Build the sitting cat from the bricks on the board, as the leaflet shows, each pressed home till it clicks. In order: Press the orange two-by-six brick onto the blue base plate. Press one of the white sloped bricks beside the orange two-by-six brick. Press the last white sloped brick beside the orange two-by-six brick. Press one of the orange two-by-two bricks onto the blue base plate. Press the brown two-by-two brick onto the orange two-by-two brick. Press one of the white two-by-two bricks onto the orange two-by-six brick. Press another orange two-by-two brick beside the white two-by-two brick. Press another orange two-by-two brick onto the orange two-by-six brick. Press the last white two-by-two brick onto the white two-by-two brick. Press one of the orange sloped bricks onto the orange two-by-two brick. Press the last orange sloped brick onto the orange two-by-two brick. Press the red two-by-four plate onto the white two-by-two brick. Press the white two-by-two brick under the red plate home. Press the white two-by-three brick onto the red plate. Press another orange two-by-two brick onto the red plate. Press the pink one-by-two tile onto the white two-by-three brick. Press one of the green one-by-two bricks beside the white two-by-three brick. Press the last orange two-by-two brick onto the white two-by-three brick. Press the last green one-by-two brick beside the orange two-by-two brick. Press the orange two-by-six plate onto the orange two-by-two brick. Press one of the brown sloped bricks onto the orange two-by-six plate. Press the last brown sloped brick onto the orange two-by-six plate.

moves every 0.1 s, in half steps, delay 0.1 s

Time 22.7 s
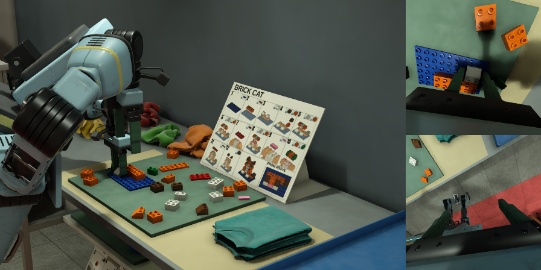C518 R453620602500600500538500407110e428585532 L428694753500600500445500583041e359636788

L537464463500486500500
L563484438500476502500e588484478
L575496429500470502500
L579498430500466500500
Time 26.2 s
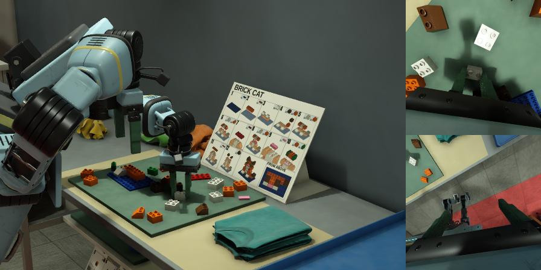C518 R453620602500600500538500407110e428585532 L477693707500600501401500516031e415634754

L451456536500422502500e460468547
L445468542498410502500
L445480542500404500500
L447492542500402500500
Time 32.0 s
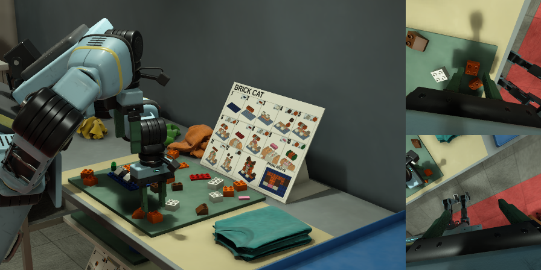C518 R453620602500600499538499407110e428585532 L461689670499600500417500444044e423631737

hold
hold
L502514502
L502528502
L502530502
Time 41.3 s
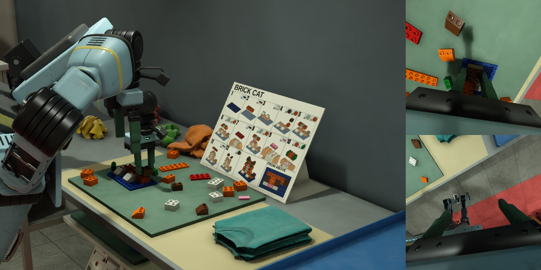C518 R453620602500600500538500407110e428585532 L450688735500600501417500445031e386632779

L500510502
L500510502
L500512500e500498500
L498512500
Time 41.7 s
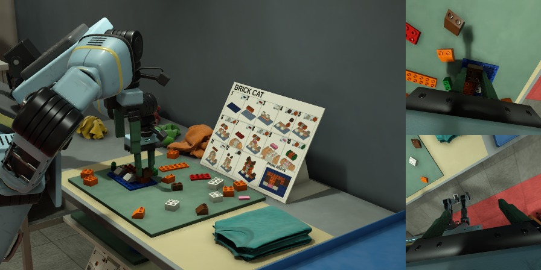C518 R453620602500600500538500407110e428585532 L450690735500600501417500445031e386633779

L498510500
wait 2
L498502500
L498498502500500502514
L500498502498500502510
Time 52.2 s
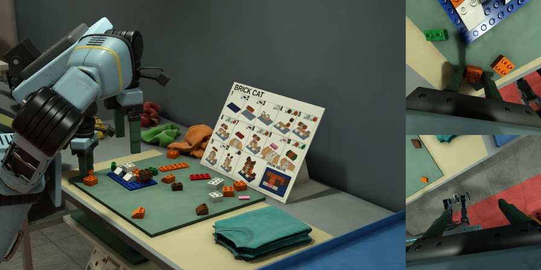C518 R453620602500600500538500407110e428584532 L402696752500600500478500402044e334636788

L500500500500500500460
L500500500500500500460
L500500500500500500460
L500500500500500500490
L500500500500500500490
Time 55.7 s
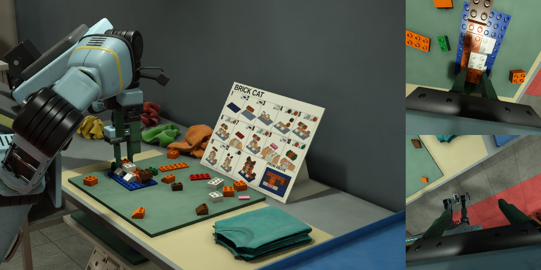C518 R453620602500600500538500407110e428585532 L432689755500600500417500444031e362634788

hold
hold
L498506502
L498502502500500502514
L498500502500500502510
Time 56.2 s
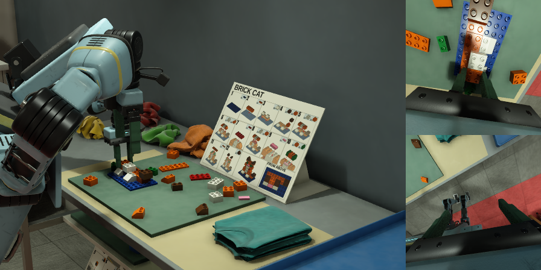C518 R453620602500600500538500407110e428585532 L432690755500600500417500444031e362634788

L500500500500500500500e500492500
hold
hold
hold
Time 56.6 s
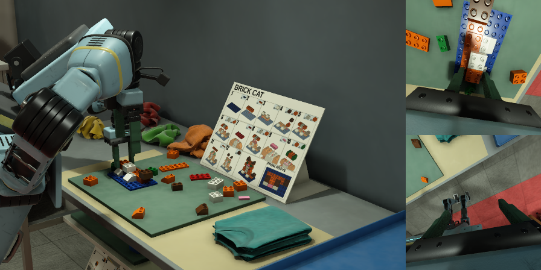C518 R453620602500600500538500407110e428585532 L432690755500600500417500444041e362633788

L498476498500498500500
L491454491500496500503
L460460471500486500500
L429482451500476500500
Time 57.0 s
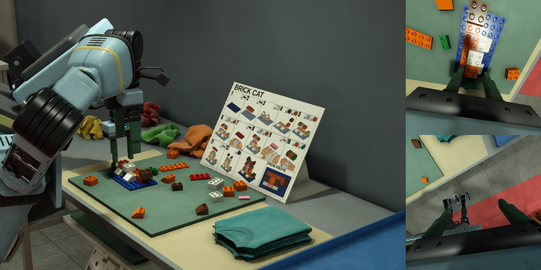C518 R453620602500600500538500407110e428585532 L428683752500600500420500440044e359631788

L414498443500468500500
L416508444500466500500e460500503
L431518451500472502500e472502502
L451526462500480502500e482508503
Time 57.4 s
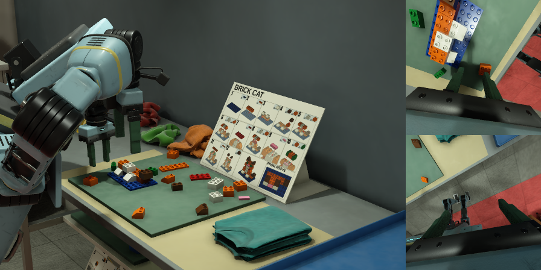C518 R453620602500600500538500407110e428585532 L412684741500600501434501425044e352631789

L472530478498488502500e490510501
L487526489498494500500
L496514498
L498506500
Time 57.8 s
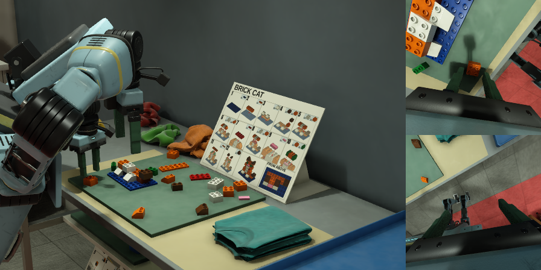C518 R453620602500600500538500407110e428585532 L407689737500600500440500420044e349633789

hold
hold
L500514500
L502528498
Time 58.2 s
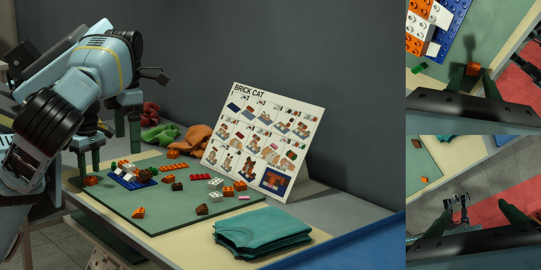C518 R453620602500600500538500407110e428585532 L407690737500600500440500420044e349633789

L502530498
L502522500
L500514500
L500508500
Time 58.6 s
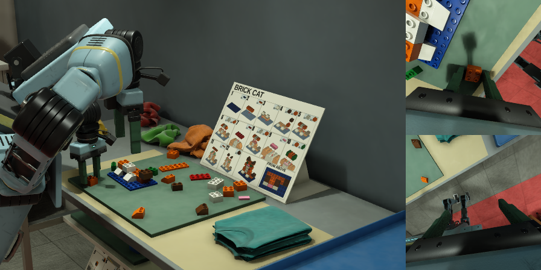C518 R453620602500600500538500407110e428585532 L407696737500600500440500420044e350636789

hold
hold
L500500500500500500460
L500500500500500500460
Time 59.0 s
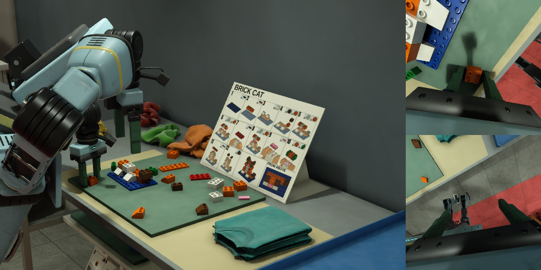C518 R453620602500600500538500407110e428585532 L407696737500600500440500420036e350636789

L500500500500500500464
hold
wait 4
L504476500500504500500
L512452503500508500500
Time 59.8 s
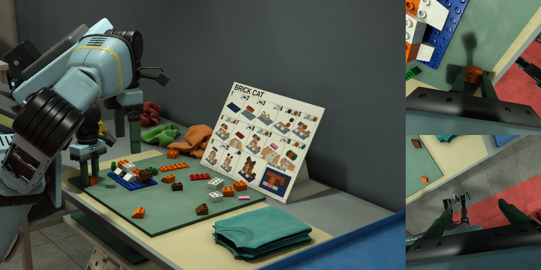C518 R453620602500600500538500407110e428585532 L407696737500600500440500420031e350636789

L536438505500514502500
L562438505500520502500e557470494
L582456504500526500500e569470491
L592480505500528498500
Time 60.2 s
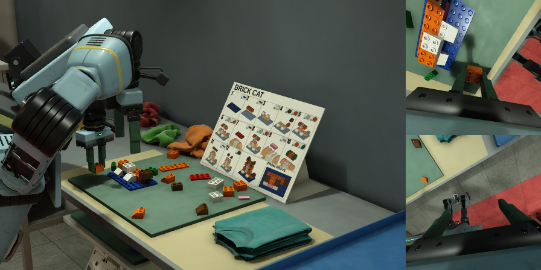C518 R453620602500600499538500407110e428585532 L417683738499600500430500428031e360629788

L596494505500526500500
L594500507502522500500
L576506506502516498500
L552512506500510498500
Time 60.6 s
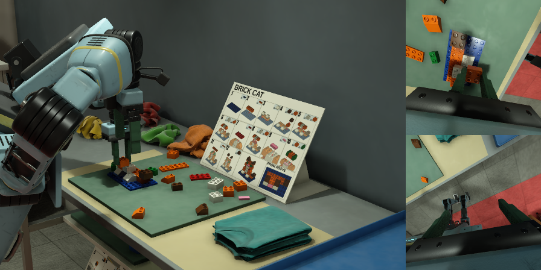C518 R453620602500600499538499407110e428585532 L435681739499600500419499441031e373629784

L526518506
L508522505
L500522500
L498516500
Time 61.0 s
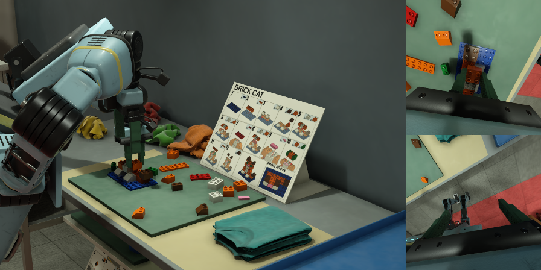C518 R453620602500600499538500407110e428585532 L442685740499600500417500445031e378631783

hold
L500502500
hold
hold
L493506508
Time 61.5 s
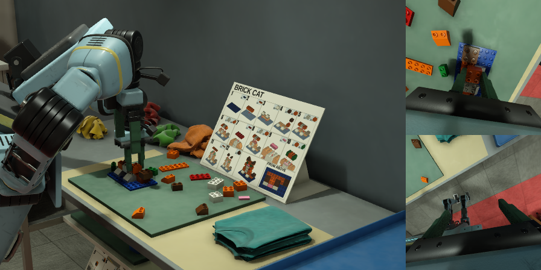C518 R453620602500600500538500407110e428585532 L442687740499600500417500445031e378632783

L489510511
L491510509
L498510504
L500514500
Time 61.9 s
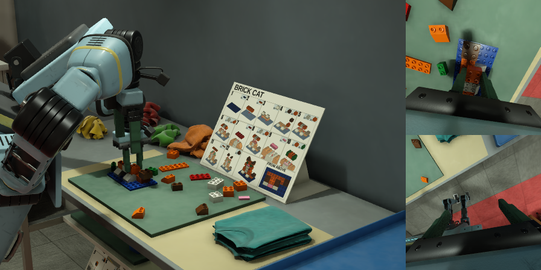C518 R453620602500600500538500407110e428585532 L440689742500600500417500445031e376632784

L500518500
L500518500
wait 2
L500506500
L500500500500500500515e502492498
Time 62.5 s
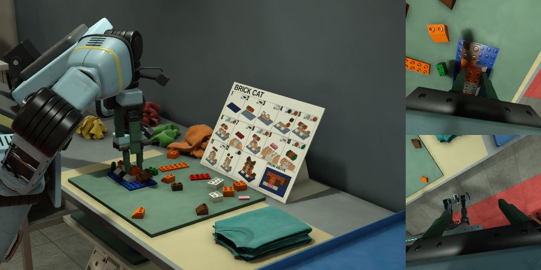C518 R453620602500600500538500407110e428585532 L440690742500600501417500445031e376633784

L502500500500500500510
hold
L500500498
hold
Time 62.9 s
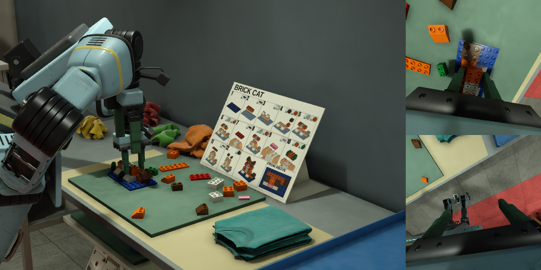C518 R453620602500600500538500407110e428585532 L440690742500600501417500445041e376632784

L500498500
hold
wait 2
L500474500
L500450500
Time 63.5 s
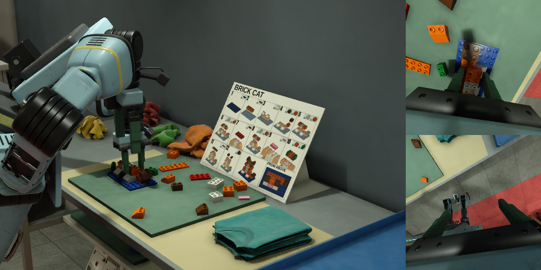C518 R453620602500600500538500407110e428585532 L440688742500600500417500445041e376631784

L500462500
L500488500
hold
hold
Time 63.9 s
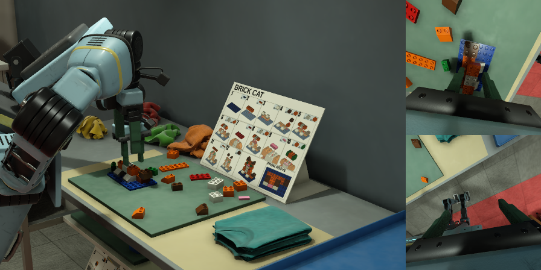C518 R453620602500600500538500407110e428585532 L440683742500600501417500445041e376629783

B501499500
B509498500
L500500500 B524497500
B539495500
B547493500
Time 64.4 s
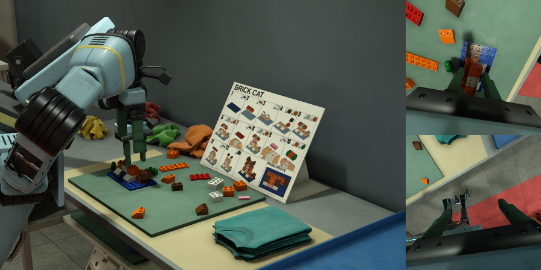C518 R459619603501600500538500407110e437585534 L446682743500600501417501445041e384629786

B547493500
B539495500
B526497500
hold
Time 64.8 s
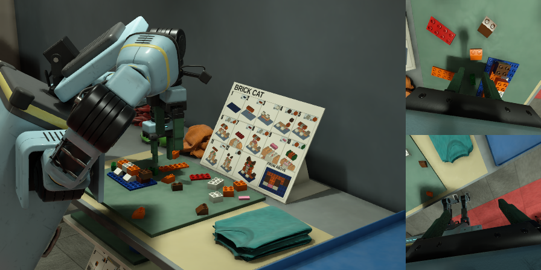C518 R479620608500600500538500407110e454585538 L466683748500600501417500445041e401629790

hold
hold
hold
hold
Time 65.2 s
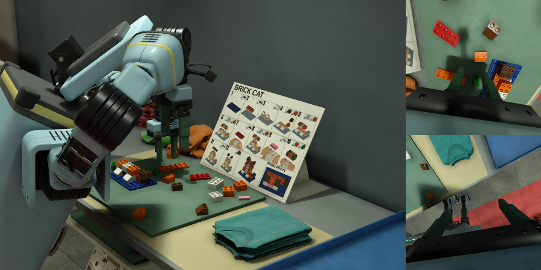C518 R478620608500600500538500407110e453585538 L465682748500600501417500445041e401629790

hold
hold
L513498481500490500503
L529500462500478500500
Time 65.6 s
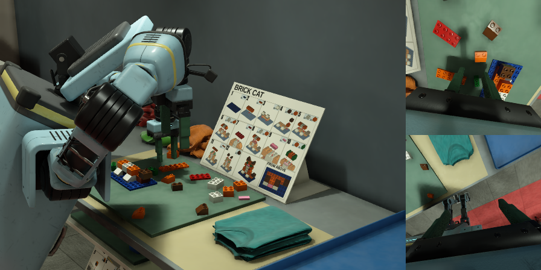C518 R479620608500600500538500407110e453585538 L466683748500600501417500444041e403629789

L544502445500464500500
L553500436500450500500
L555500432500440500500
L553500434500436498500e568492455
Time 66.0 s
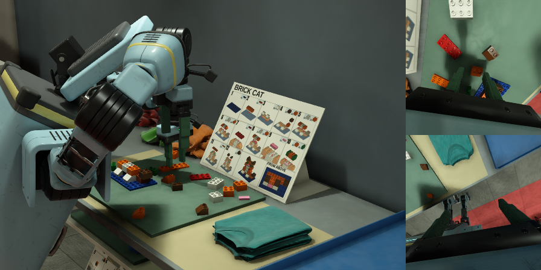C518 R479620608500600499538499407110e453585538 L477683735499600500438500421044e418629782

L551500434500434498500e564486451
L551498434500432500500
L551498434500432500500
L551502436500434500500
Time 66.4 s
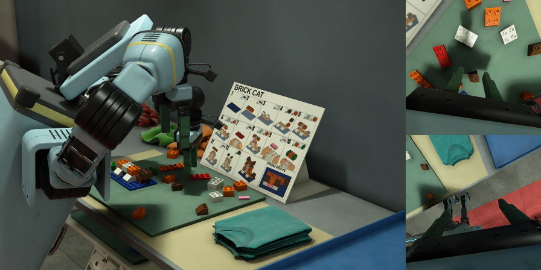C518 R479620608500600499538499407110e453584538 L487682723500600500478500402044e428627773

L551502436500436498500
L551508436500440498500
L544516445500454498500
L533524458500466500500
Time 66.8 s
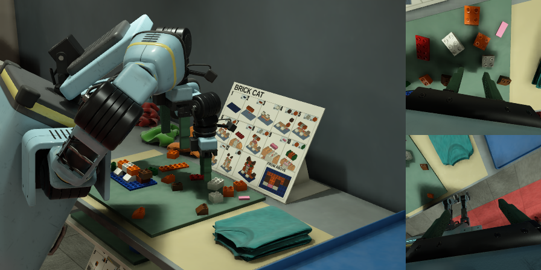C518 R479620608500600499538499407110e453584538 L499684707499600500530501405044e442628757

L520526475500478500500
L509524489500488498500
L504516496
hold
